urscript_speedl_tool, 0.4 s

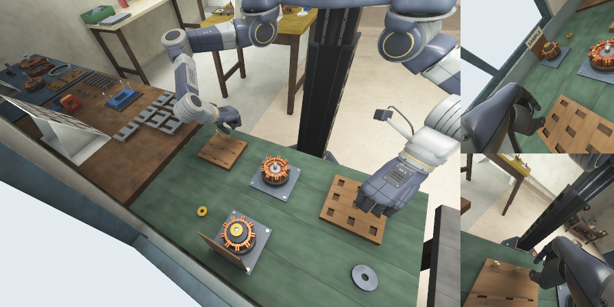R -94 549 568, 6 100 5, 74 -8 66, 5, tips 15 32 124, 15 62 125, 7 44 74, -10 41 66, -21 39 60. L 245 511 222, 0 100 0, 84 0 54, 5, tips 15 -33 124, 16 -61 125, 7 -44 74, -10 -40 66, -22 -39 60. Base. Camera 1441, -13 77 63, 99 17 0

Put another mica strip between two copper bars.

speedl(in_tool([0.052, -0.010, 0.052, 0.00, 0.03, -0.37]), a=5) # right
rq_move(240) # right
set_thumb([0.000, 0.000, 0.000]) # right
set_index([0.000, 0.000, 0.000]) # right
set_middle([0.000, 0.000, 0.000]) # right
set_ring([0.000, 0.000, 0.000]) # right
set_little([0.000, 0.000, 0.000]) # right
speedl(in_tool([0.000, 0.000, 0.000, 0.00, 0.00, 0.00]), a=5) # left
rq_move(243) # left
set_thumb([0.000, 0.000, 0.000]) # left
set_index([0.000, 0.000, 0.000]) # left
set_middle([0.000, 0.000, 0.000]) # left
set_ring([0.000, 0.000, 0.000]) # left
set_little([0.000, 0.000, 0.000]) # left
set_base([0.000, 0.000, 0.000])
